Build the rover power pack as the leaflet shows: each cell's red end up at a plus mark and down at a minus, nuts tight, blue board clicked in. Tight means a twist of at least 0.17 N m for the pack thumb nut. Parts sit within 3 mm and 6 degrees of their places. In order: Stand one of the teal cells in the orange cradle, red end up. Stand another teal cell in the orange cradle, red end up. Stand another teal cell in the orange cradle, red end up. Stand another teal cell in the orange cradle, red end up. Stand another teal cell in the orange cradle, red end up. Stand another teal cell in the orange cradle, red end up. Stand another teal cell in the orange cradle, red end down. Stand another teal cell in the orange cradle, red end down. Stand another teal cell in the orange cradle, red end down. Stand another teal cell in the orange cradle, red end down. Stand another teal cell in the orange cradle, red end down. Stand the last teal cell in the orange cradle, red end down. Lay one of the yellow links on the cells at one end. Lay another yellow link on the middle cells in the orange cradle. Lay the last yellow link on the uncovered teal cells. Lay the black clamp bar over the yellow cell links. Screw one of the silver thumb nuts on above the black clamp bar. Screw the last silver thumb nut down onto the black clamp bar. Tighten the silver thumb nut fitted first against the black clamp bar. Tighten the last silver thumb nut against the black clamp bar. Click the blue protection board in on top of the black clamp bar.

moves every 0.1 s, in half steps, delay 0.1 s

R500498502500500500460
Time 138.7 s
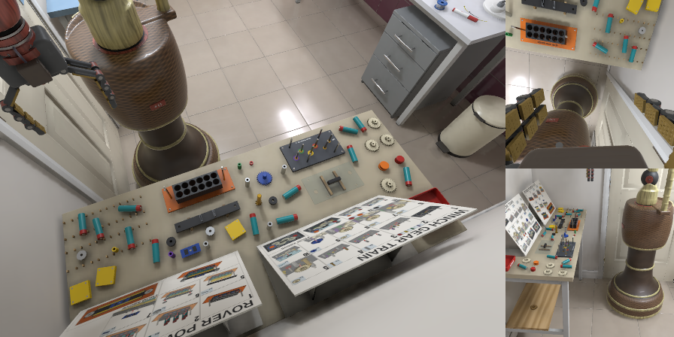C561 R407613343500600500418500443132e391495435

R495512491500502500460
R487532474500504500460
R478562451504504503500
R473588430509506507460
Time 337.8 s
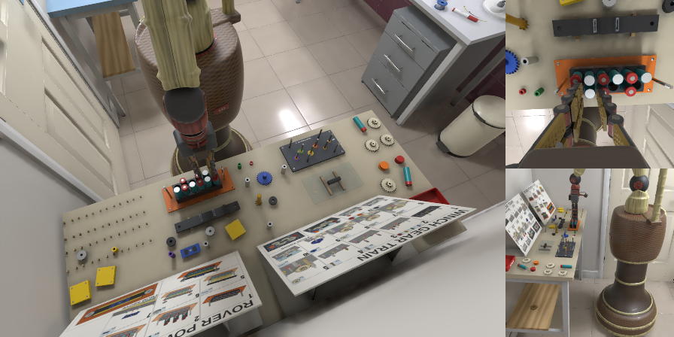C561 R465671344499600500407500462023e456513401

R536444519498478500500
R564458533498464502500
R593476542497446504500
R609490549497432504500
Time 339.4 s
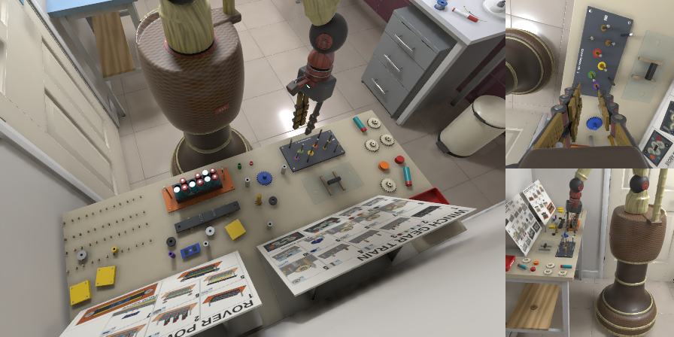C561 R542662378499599485567490426028e489509425

R609496549493422505500
R612498551493422505500
R614496551493426505500
R616496552493428507500
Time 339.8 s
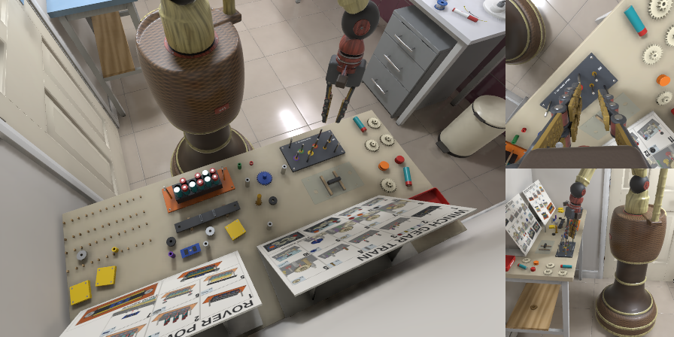C561 R569662390503598481598493480028e503514431

R618498554493432507500
R616502554493438505500
R597516545496448503500
R572532534496460503500
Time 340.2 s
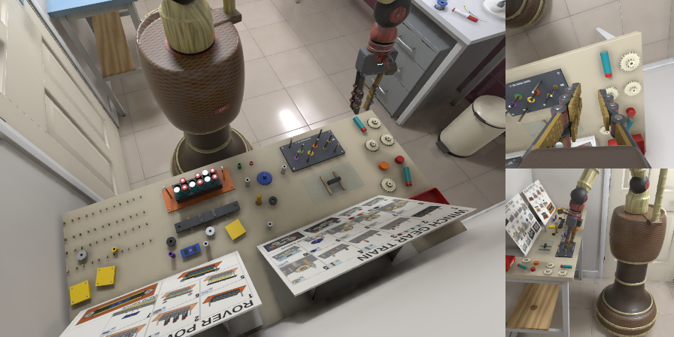C561 R593663401507597478597499524028e516520436

R540548519498474502500
R517552508498486500500
R500536500500494498500
hold
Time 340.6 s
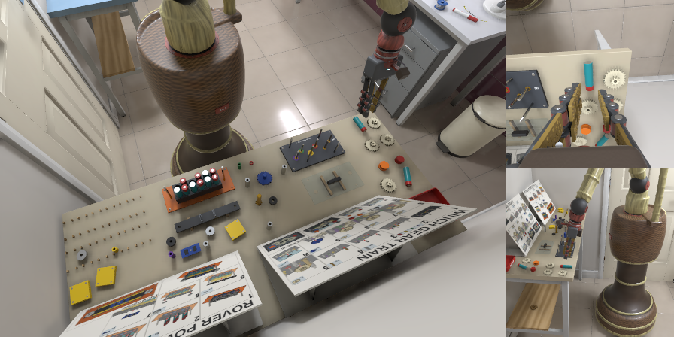C561 R599674404508597478593501537028e523528437

hold
hold
hold
hold
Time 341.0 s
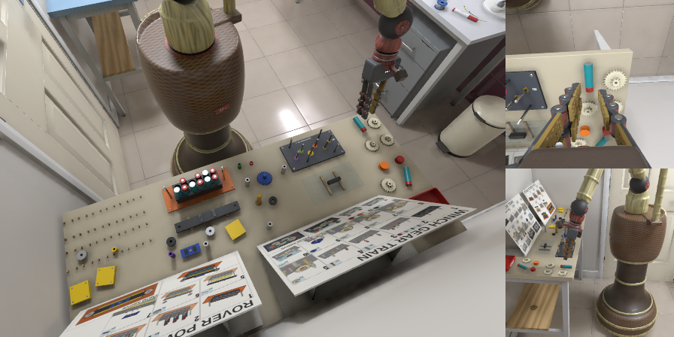C561 R598673403509597478593500537028e523527437

R496498499
hold
hold
R496496499
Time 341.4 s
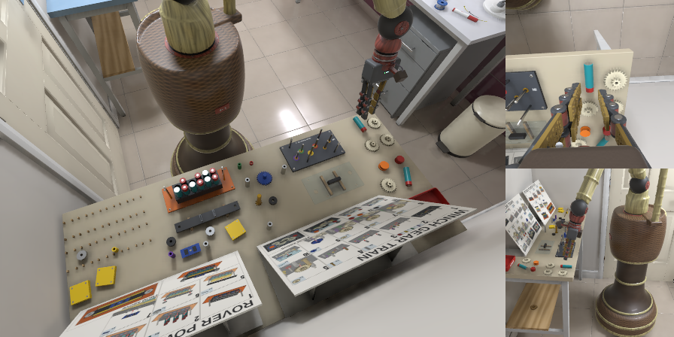C561 R598674403509597478593500537028e523528436

hold
hold
R498528500
R498560498
R496576499
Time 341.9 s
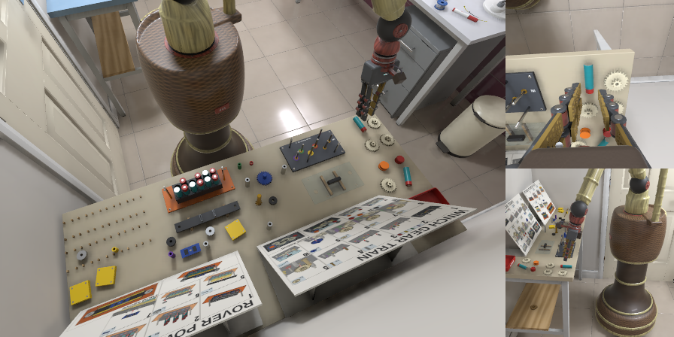C561 R598678403509597478593500537028e524529436

R500562500
R498534502
R496508501
hold
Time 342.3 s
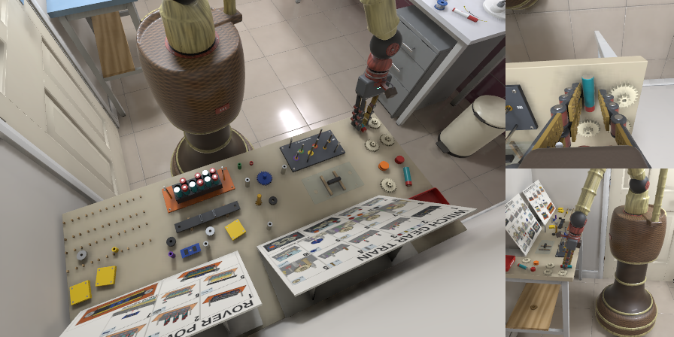C561 R598689403508597478593500537028e530537435

R496498499498500500473
hold
hold
hold
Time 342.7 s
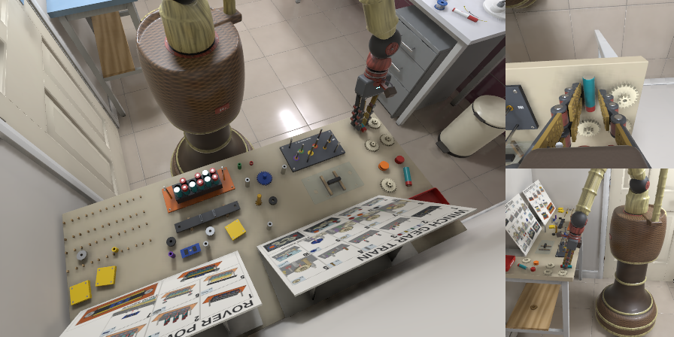C561 R598689403508597477593501537027e530537435

hold
R498498502500500498500
hold
hold
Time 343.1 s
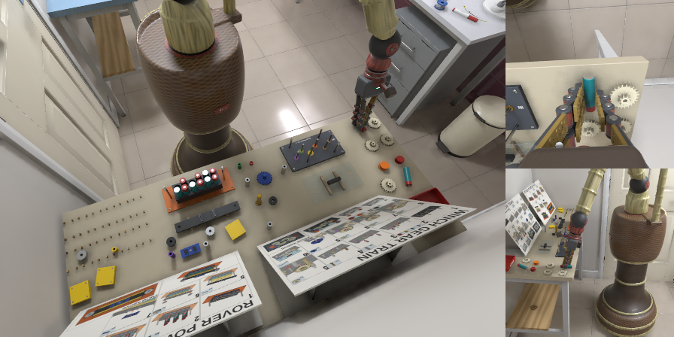C561 R598689403509597477593501537018e530537435

hold
hold
R498474500
R498444500
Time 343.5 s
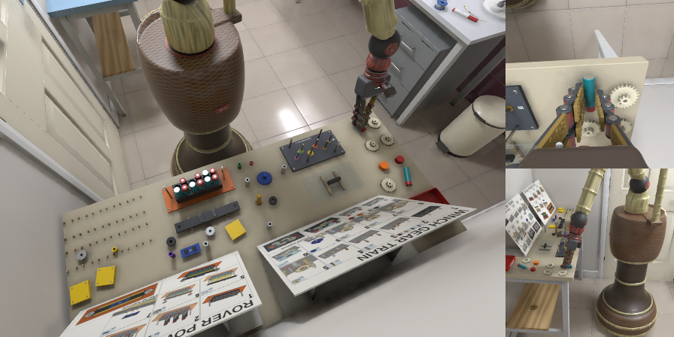C561 R598688403508597477593501537017e529536435

R498404500502504498500
R494382499503510496500
R481384493504518497500
R462406483504524497500
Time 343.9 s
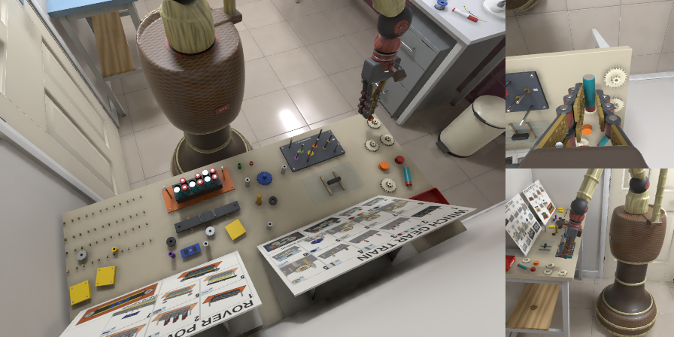C561 R598670403510597478594498533017e522527436

R429442469507534495500
R403468455507542493500
R382486448507550493500
R376492445507554493500
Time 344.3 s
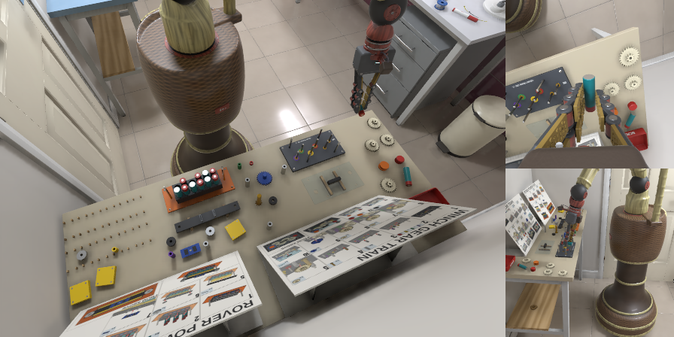C561 R579659394509598480600491503017e505514434

R374494447509560491500
R376496447509562491500
R378494448507564491500
R378496448507568493500
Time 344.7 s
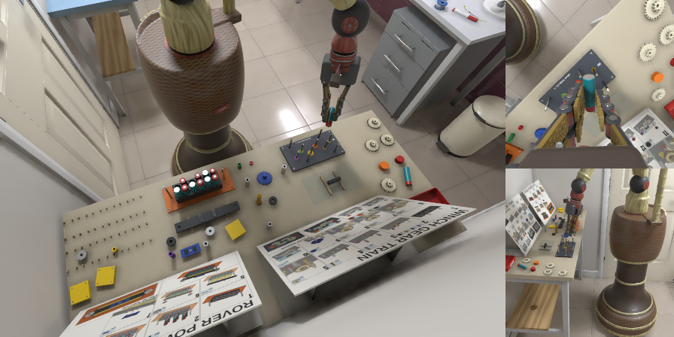C561 R557658384509598483593486465017e494509430

R379496450507570491500
R379496450507572491500
R381496450507572491500
R383494450507574491500
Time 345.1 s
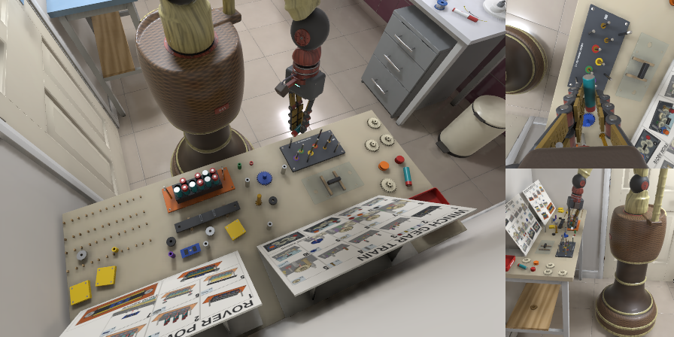C561 R532658373508599485563483424017e481505426

R385496451508574489500
R387496451506576489500
R387496455500574486500
R393496458492570483500
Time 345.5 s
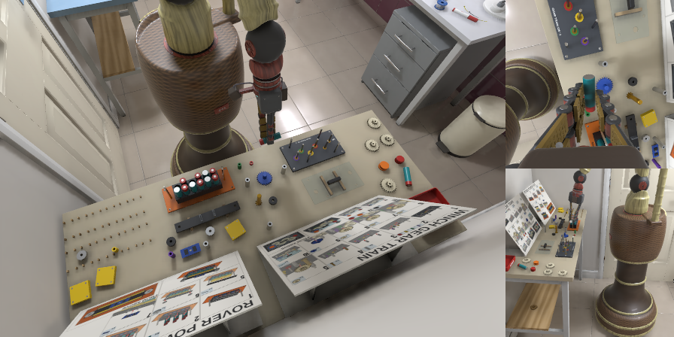C561 R509658363510599486513484402017e470503423

R402498465482564482500
R414498465476558481500
R434498451474550480500
R444498432474544480500
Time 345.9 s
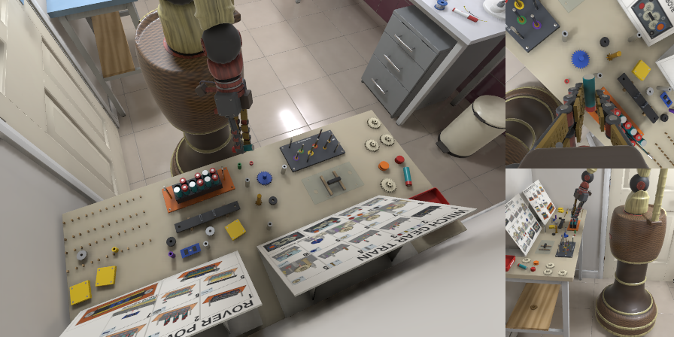C561 R489658354514593466463473411017e459503426

R439498409473544478500
R424498399469548476500
R414500402467552474500
R405500409465552473500
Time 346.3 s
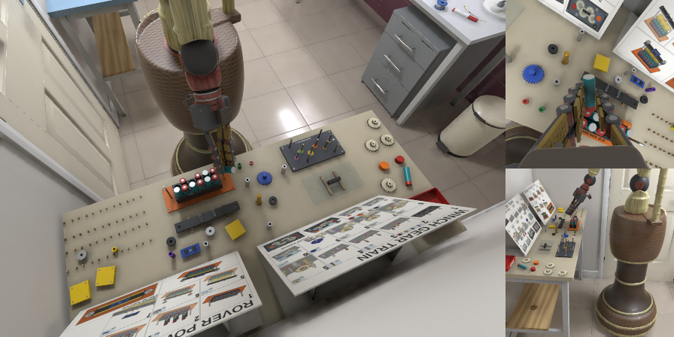C561 R475659335514581444431467435017e455508419

R400498420465552473500
R394498430463550473500
R390500445463548475500
R390502461463546475500
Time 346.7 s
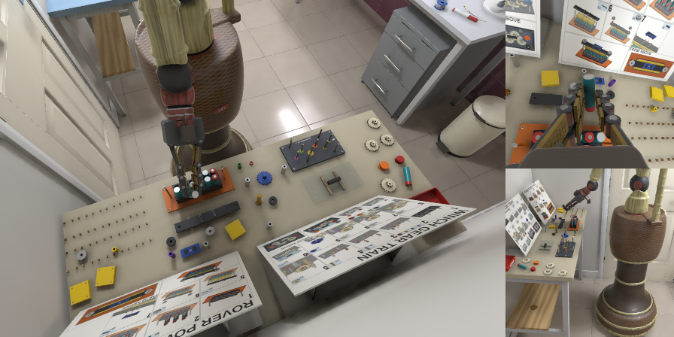C561 R457659321507565425410471467017e451514411

R387500483463544475500
R389502502463540477500
R397510513464536479500
R411524517468532482500
